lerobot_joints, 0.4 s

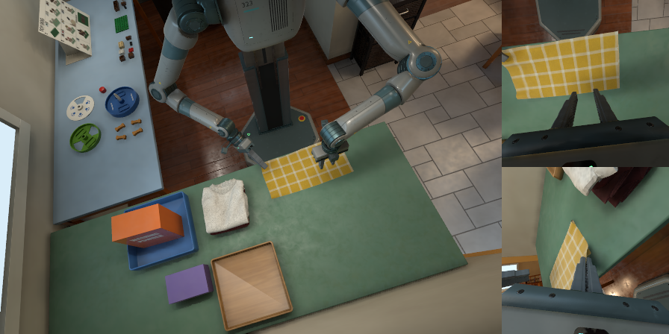R joints -11 39 -40 113 3 -28 113, 428 -154 27, 64 46 -62, -50 -36 -79, 2. L joints 67 28 -96 100 66 -78 -99, 541 104 127, 0 0 -100, -9 100 0, 40. Torso joints 895. Base. Camera 950 -146 1244, -40 -5 -91, 23 96 -16
{"right_j1.pos": -11.2, "right_j2.pos": 39.5, "right_j3.pos": -39.9, "right_j4.pos": 113.0, "right_j5.pos": 2.9, "right_j6.pos": -27.5, "right_j7.pos": 112.6, "right_grip.pos": 2, "left_j1.pos": 66.9, "left_j2.pos": 28.2, "left_j3.pos": -96.1, "left_j4.pos": 100.4, "left_j5.pos": 66.2, "left_j6.pos": -77.7, "left_j7.pos": -99.1, "left_grip.pos": 31, "t1.pos": 895.0, "forward.pos": 0.0, "left.pos": 0.0, "turn_left.pos": 0.0}

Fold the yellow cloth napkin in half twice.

{"right_j1.pos": -9.0, "right_j2.pos": 41.2, "right_j3.pos": -41.7, "right_j4.pos": 112.4, "right_j5.pos": 4.6, "right_j6.pos": -26.5, "right_j7.pos": 112.7, "right_grip.pos": 0, "left_j1.pos": 66.9, "left_j2.pos": 28.2, "left_j3.pos": -96.1, "left_j4.pos": 100.5, "left_j5.pos": 66.3, "left_j6.pos": -77.7, "left_j7.pos": -99.1, "left_grip.pos": 31, "t1.pos": 894.6, "forward.pos": 0.0, "left.pos": 0.0, "turn_left.pos": 0.0}
